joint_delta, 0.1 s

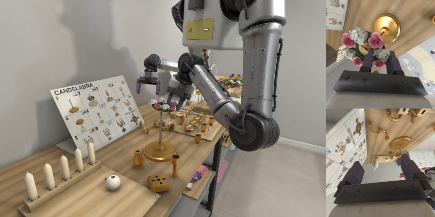R joints -38 23 12 140 52 -79 -49, 222 -255 201, 28 49 -82, -86 50 0, 94. L joints 6 23 -72 142 -2 -109 140, 196 40 219, 31 -14 -94, -86 38 -34, 34. Torso joints 534. Base. Camera 484 715 473, -32 -88 -34, -94 33 2

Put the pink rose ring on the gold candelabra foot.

L496504498494496511501494 B500500500
